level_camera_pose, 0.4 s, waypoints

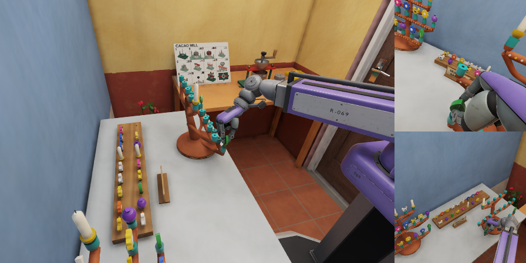R 129 506 632, 1 95 -32, -97 -7 -25, 0, tips 15 38 122, 17 58 122, 7 33 70, -8 28 64, -17 31 57. Base. Camera 1468, 2 60 80, 100 -4 0
R532627408501595468403493475000t500500500i500500500m500500500r500500500l500500500 B500500500

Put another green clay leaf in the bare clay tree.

R532628408501595468403493475000t502512495i501490497r500500499l501500501
